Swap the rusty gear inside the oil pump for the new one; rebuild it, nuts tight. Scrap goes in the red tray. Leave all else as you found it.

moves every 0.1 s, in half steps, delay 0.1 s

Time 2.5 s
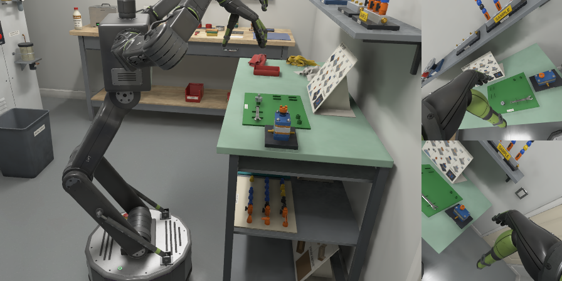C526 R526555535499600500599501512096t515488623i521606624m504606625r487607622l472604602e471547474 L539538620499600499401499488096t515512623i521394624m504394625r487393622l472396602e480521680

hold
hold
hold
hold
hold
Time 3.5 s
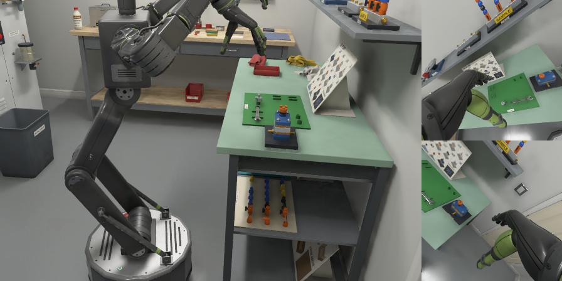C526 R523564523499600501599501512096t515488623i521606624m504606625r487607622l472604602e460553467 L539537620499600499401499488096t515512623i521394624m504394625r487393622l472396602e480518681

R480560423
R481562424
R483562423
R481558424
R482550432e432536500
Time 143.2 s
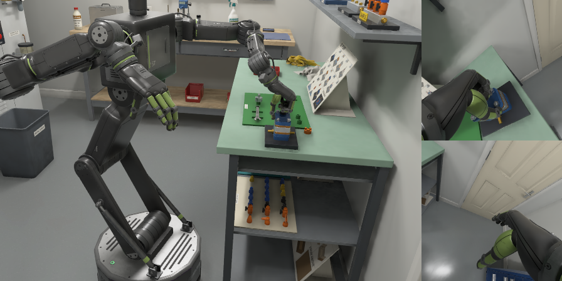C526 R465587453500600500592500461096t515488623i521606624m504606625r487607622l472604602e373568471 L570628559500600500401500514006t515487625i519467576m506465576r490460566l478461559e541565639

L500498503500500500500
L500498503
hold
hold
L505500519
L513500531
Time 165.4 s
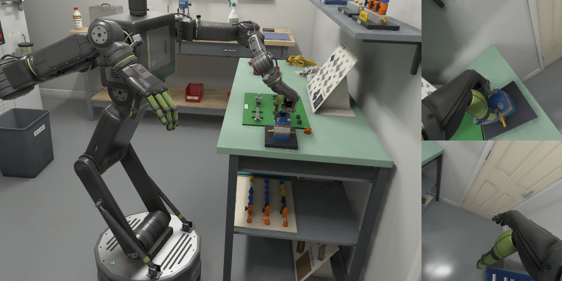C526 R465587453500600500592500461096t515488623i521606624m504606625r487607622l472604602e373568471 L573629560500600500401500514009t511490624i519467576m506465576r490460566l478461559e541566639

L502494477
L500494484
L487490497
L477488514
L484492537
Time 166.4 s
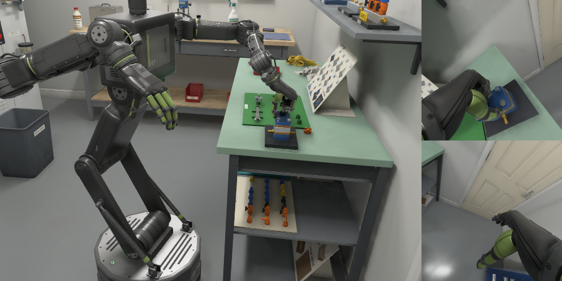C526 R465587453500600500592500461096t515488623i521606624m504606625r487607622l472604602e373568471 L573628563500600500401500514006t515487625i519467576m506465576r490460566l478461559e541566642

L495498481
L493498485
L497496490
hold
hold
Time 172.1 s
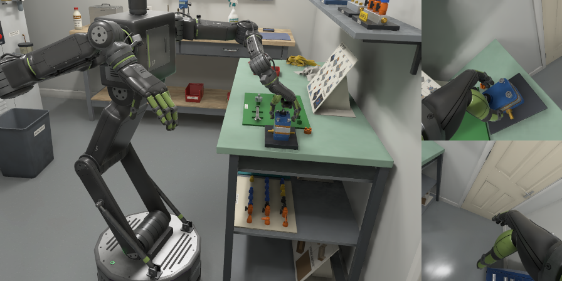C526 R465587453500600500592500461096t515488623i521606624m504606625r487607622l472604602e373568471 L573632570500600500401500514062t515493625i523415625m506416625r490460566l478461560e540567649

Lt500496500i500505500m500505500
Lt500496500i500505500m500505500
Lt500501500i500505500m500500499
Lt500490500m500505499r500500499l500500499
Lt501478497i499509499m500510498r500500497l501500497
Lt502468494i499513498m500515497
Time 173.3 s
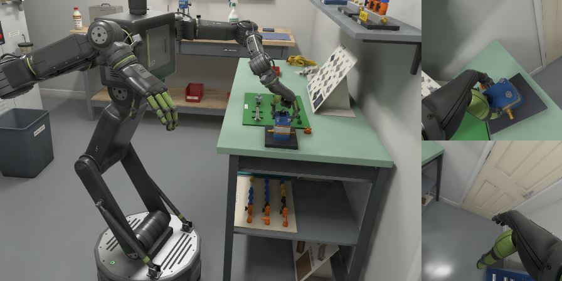C526 R465587453500600500592500461096t515488623i521606624m504606625r487607622l472604602e373568471 L573632570500600500401500514052t515488624i524421625m506421625r491460560l479460554e540567649

L498494504
L500490503
L500486503r499499498l500499498
L498486501
L497490503
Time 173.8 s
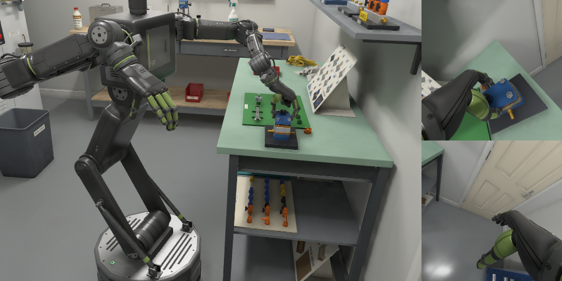C526 R465587453500600500592500461096t515488623i521606624m504606625r487607622l472604602e373568471 L573631570500600500401500514052t515488624i524421625m506421625r490459557l478459552e540566650

Lt502468493r500498499
L500496503
hold
L500494503
L500484503
L498474504
L497470503
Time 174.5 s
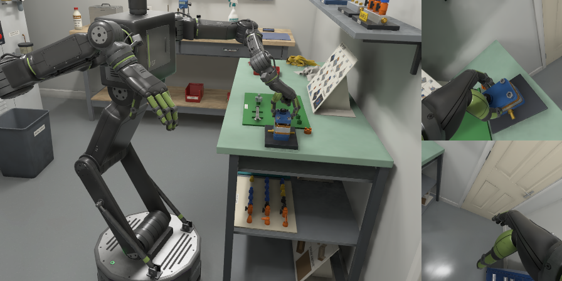C526 R465587453500600500592500461096t515488623i521606624m504606625r487607622l472604602e373568471 L573629570500600500401500514052t515488625i524421625m506421625r490457556l478458551e540565650

L498468501
L500468503
L498470504
L498474504
L500478503
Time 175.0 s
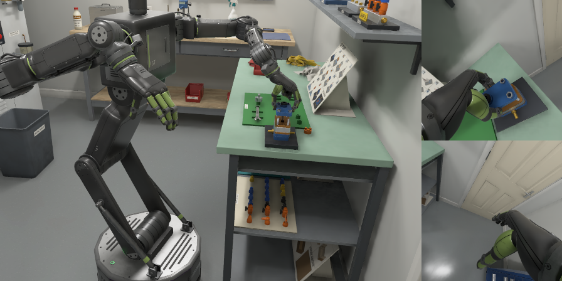C526 R465587453500600500592500461096t515488623i521606624m504606625r487607622l472604602e373568471 L573622570500600500401500514052t515488625i524421625m506421625r490457556l478458551e540562651

L500486503
hold
hold
L500496503
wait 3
L500492521e497492518
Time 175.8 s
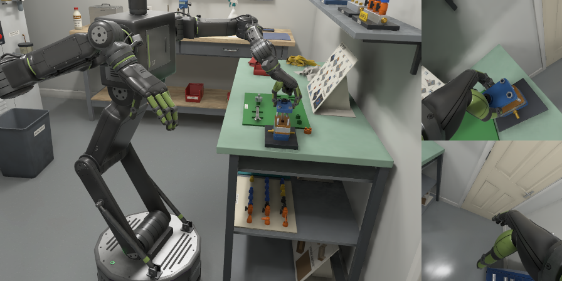C526 R465587453500600500592500461096t515488623i521606624m504606625r487607622l472604602e373568471 L573619570500600500401500514052t515488625i524421625m506421625r490457556l478458551e540561651

L505488543e491488542
L508484563e485490560
L510484578e480496566
L512488586e473498574
L512500589e468500577
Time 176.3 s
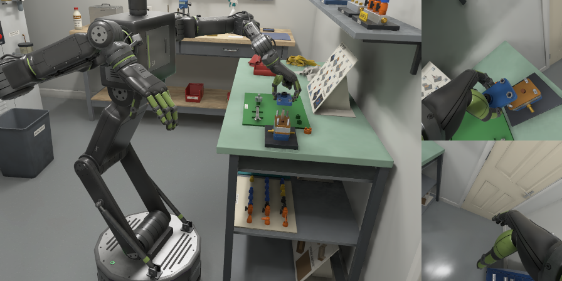C526 R465586453500600500592500461096t515488623i521606624m504606625r487607622l472604602e373568471 L576616587500600500401500514052t515488625i524421625m506421625r490457556l478458551e535559667

L512514586501502502500e467508569
L511526582e466514562
L512540576e468514553
L509552573e469516547
L508550569
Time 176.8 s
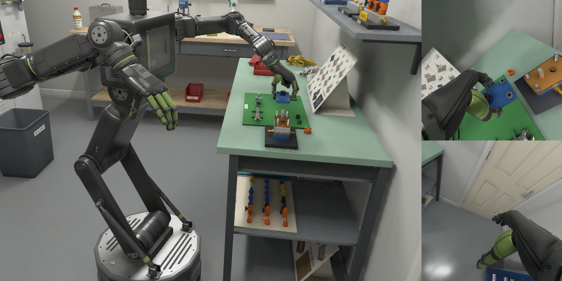C526 R465587453500600500592500461096t515488623i521606624m504606625r487607622l472604602e373569471 L579626609500600501401500515052t515488625i524421625m506421625r490457556l478458551e526563683

L507552565
L505554550
L504556533
L502552514
L499548506
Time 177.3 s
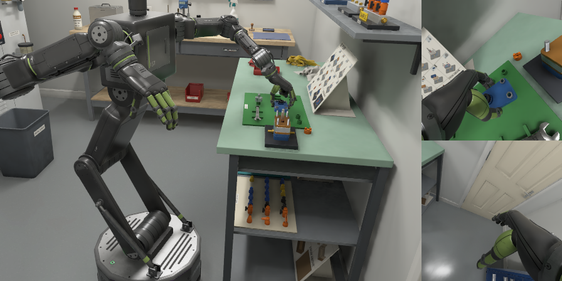C526 R465587454500600500592500461096t515488623i521606624m504606625r487607622l472604602e374569470 L581641620500600501401499515052t515488625i524421625m506421625r490457556l478458551e522568688

L498536501500500500500
L497524500
L497510500
hold
hold
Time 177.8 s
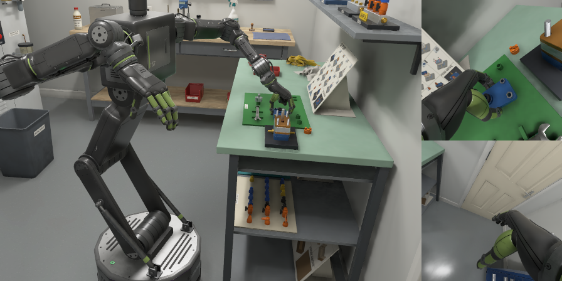C526 R465587453500600500592500461096t515488623i521606624m504606625r487607622l472604602e373569470 L581648620499600501401499515052t515488625i524421625m506421625r490457556l478458551e523570687

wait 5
L500498500
L500502500
L498506501
L498506501
L498504501
L498502501
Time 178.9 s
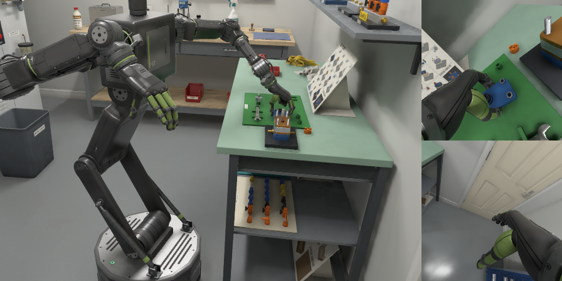C526 R465587453500600500592500461096t515488623i521606624m504606625r487607622l472604602e373569470 L581649620499600501401499515052t515488625i524421625m506421625r490457556l478458551e523571686

L498500501
hold
hold
L498500501
hold
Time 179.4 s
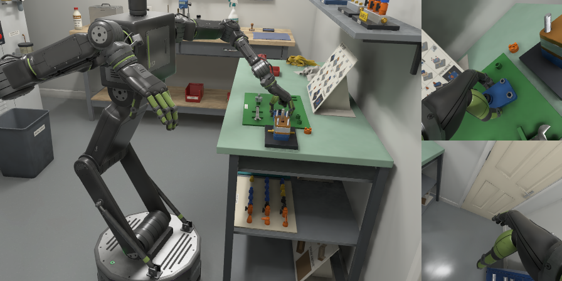C526 R465587453500600500592500461096t515488623i521606624m504606625r487607622l472604602e374569470 L581650620500600501401500515052t515488625i524421625m506421625r490457556l478458551e523571686

L498500501
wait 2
Lt501484498i499508499m500508498
Lt500501500i500501500m500501500
L498498501t500502500i500498500m500498500
Lt500503500i500496500m500496500
Lt500508500i500489500m500490500r500501502l500501501
Lt500510500i500488500m500489500r500504503l501503503
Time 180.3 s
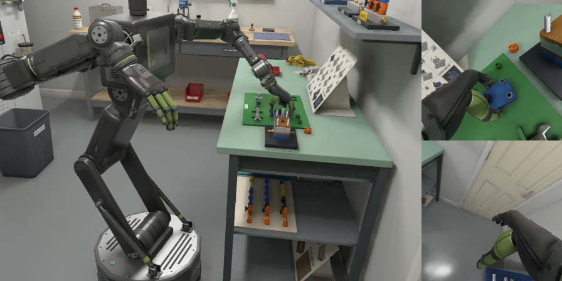C526 R465587453500600500592500461096t515488623i521606624m504606625r487607622l472604602e374569470 L581650620499600501401499515059t515492625i524418625m506418625r490457556l478459551e523571686

Lt500506500m500492500r500501505l500502505
Lt500501500i500498500m500495500r500501504
Lm500499500r500499505l500500502
Lr500501505l501500502
Li500501500m500501500
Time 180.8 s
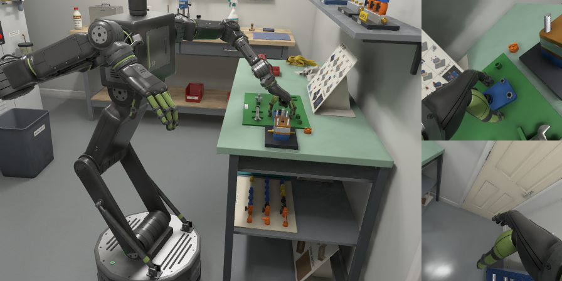C526 R465587453500600500592500461096t515488623i521606624m504606625r487607622l472604602e374569470 L581650620499600501401499515076t515498625i524408626m506408625r490459564l478461556e523571686

Lr500500502
Lr500500501l500500502
hold
L498492501l500500502
L498472501e498486504
L497450500e496474508
L495438491
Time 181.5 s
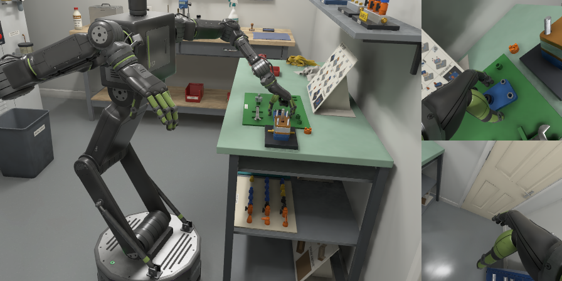C526 R465587453500600500592500461096t515488623i521606624m504606625r487607622l472604602e373569470 L581646620500600501401499515075t515498625i524409626m506408625r490460566l479461559e523568687

L494434477
L490436448
L487440422
L485444411500500500500
L485446411
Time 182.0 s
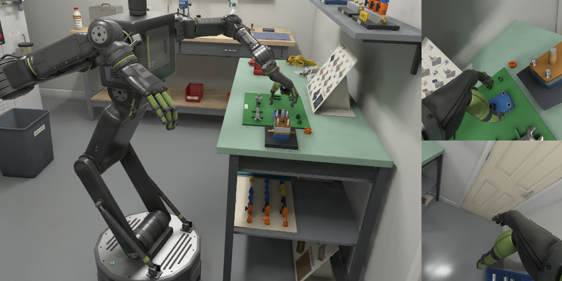C526 R465587454500600500592500461096t515488623i521606624m504606625r487607622l472604602e374569470 L579630606500600501401499515075t515498625i524409626m506408625r490460566l479461560e528564679

L484446412e537476432
L484446412e537472425
L484446412e533476421
L484458412499500498500e528484424
L486488418e522496427
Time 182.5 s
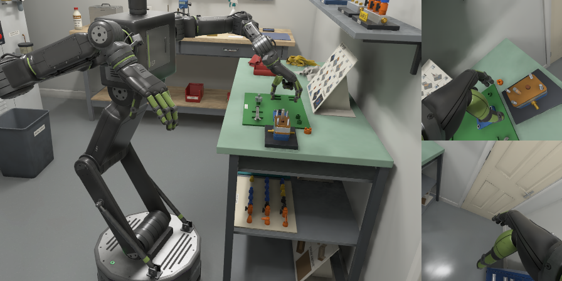C526 R465587453500600500592500461096t515488623i521606624m504606625r487607622l472604602e373568471 L575617584499600501401499514075t515498625i524409626m506408625r490460566l479461560e536559664

L489516434
L492532465
L498526491
L499514506
L499504506
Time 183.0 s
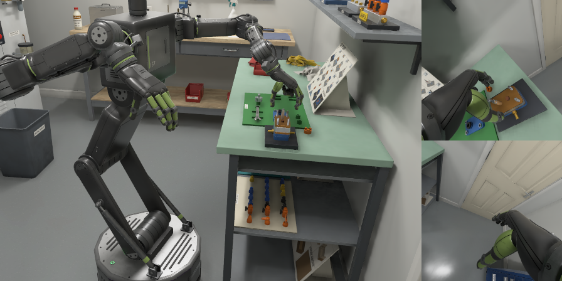C526 R465587453500600500592500461096t515488623i521606624m504606625r487607622l472604602e373569470 L573620570500600501401500514075t515498625i524409626m506408625r490460566l479461560e540561650

hold
L498500501
hold
hold
hold
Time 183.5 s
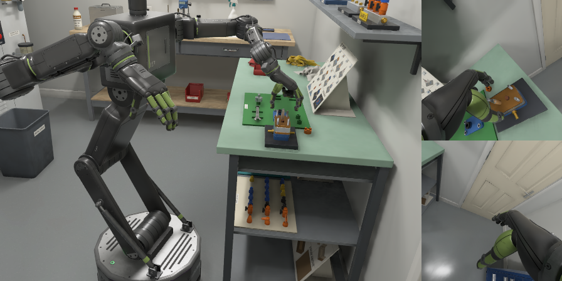C526 R465587453500600500592500461096t515488623i521606624m504606625r487607622l472604602e373569470 L573621570500600500401500515075t515498625i524409626m506408625r490460566l479461560e540562650

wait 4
L498498504
hold
hold
L500514503
L500530503
L498540504498498501500
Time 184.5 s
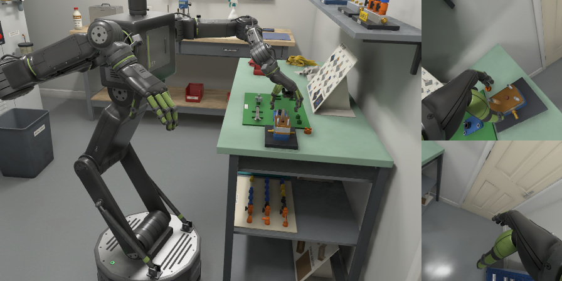C526 R465587453500600500592500461096t515488623i521606624m504606625r487607622l472604602e373569470 L573624570500600500401500514075t515498625i524409626m506408625r490460566l479461560e540563650

L498540504
L498534504e501512494
L497528503
L498522501
L498518501
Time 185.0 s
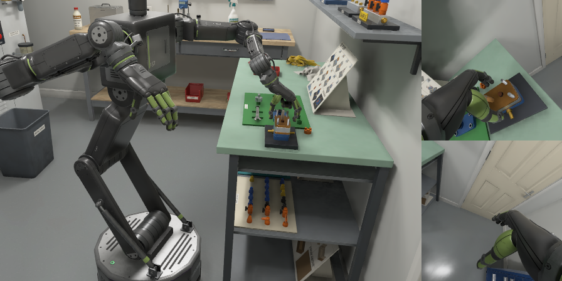C526 R465587453500600500592500461096t515488623i521606624m504606625r487607622l472604602e373569470 L573634570500600500401500514075t515498625i524409626m506408625r490460566l479461560e540568649

L500510503
hold
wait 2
Lt500496500i500504500m500505500
hold
Lt500496500i500504500m500505500
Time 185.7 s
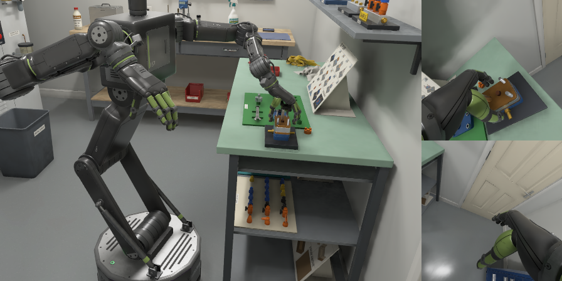C526 R465587453500600500592500461096t515488623i521606624m504606625r487607622l472604602e373569470 L573635570500600500401500514071t515496625i524411626m506411625r490460566l479461560e540568649

Lt500496500i500504500m500505500
Lt500496500i500505500m500505500
Lt500496500i500505500m500505500
Lt500496500i500505500m500505500
Lt500496500i500505500m500505500
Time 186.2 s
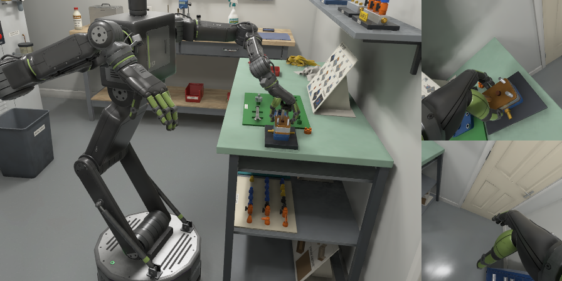C526 R465587453500600500592500461096t515488623i521606624m504606625r487607622l472604602e373569470 L573635570500600500401500514059t515491625i524417626m506418625r490460566l479461560e540568649

Lt500496500i500505500m500500499
Lt500495500i500502500m500503499
Lt501486498i499506499m500507498r500500498l500500498
Lt501477497i499511499m500512498r500500497l501500497
Lt501476496i499512498m500512497
Lt501475496i499514498m500514497r500500497l501499497
Lr500500497
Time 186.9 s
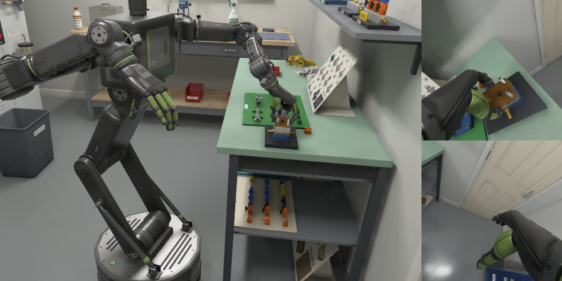C526 R465587453500600500592500461096t515488623i521606624m504606625r487607622l472604602e373569470 L573635570500600500401500514053t515488624i524421625m506420625r490460563l479461556e540568649

Ll500500498
Lr500500497l500500498
L498494501
L498490501r500499497l500499498
L498482501
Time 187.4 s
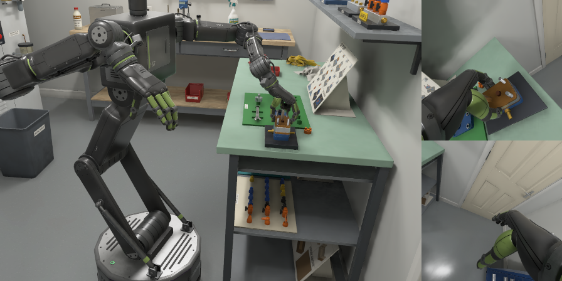C526 R465587453500600500592500461096t515488623i521606624m504606625r487607622l472604602e373569470 L573635570499600500401499514053t515488624i524421625m507421625r490460559l479460553e540568649

L498476501
L498472504t502474495r499499499l500499499
L498468504
L498464504
L498466501r500499499
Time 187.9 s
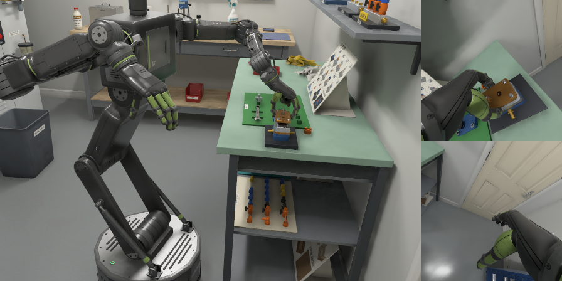C526 R465587453500600500592500461096t515488623i521606624m504606625r487607622l472604602e373569471 L573629570500600500401500514052t515488624i524421625m507421625r490459557l478459552e540566650

L498468501
L498468504
L499470506
L500474503e500484500
L498480501e501486494
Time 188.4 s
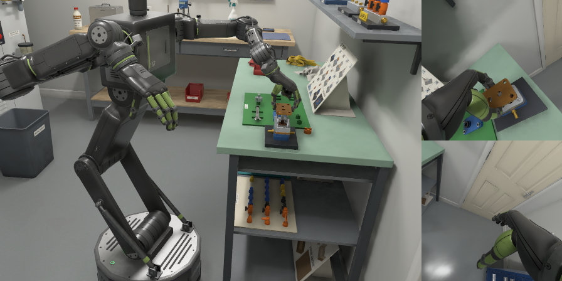C526 R465587453500600500592500461096t515488623i521606624m504606625r487607622l472604602e373569471 L573622571500600500401500514052t515488624i524421625m507421625r490458556l478459551e540563651

Le500492497
hold
L500494503
hold
hold
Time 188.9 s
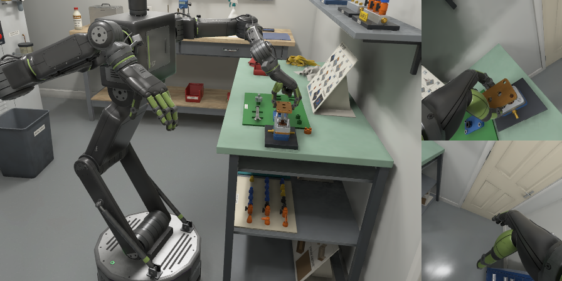C526 R465587453500600500592500461096t515488623i521606624m504606625r487607622l472604602e373569471 L573620570500600500401500514052t515488624i524421625m507421625r490458556l478459551e540561651

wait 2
L512496511
L527496519
L539496528
L540496529
L533494524
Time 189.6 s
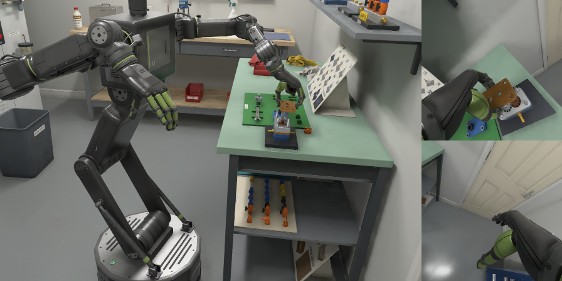C526 R465587453500600500592500461096t515488623i521606624m504606625r487607622l472604602e373569471 L578620573499600500401500514052t515488624i524421625m507421625r490458556l478459551e539561653

L521494516
L509494508
hold
hold
hold
